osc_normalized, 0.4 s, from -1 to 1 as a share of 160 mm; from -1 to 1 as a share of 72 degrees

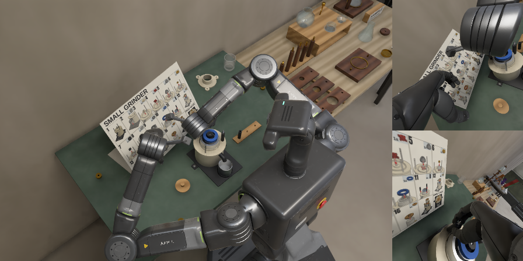R 438 5 955, 7 -6 -100, 48 -87 9, 4, tips 14 38 124, 23 60 125, 6 55 125, -10 43 56, -22 42 51. L 409 223 1052, 0 0 -100, -86 50 0, 68, tips 15 -5 124, 24 -88 125, 6 -88 125, -10 -40 66, -21 -39 60. Base. Camera -160 529 2078, 44 -37 -82, -65 -76 -1

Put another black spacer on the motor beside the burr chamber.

[0.000, -0.002, 0.047, -0.001, 0.001, 0.007, 0.84, -0.007, -0.062, 0.018, 0.009, 0.058, 0.017, 0.000, 0.024, 0.007, 0.000, 0.000, 0.000, 0.000, 0.000, 0.000, 0.000, 0.000, 0.000, 0.000, 0.000, 0.000, -0.42, 0.000, 0.000, 0.000, 0.000, 0.000, 0.000, 0.000, 0.000, 0.000, 0.000, 0.000, 0.000, 0.000, 0.000, 0.000, 0.000, 0.000, 0.000]
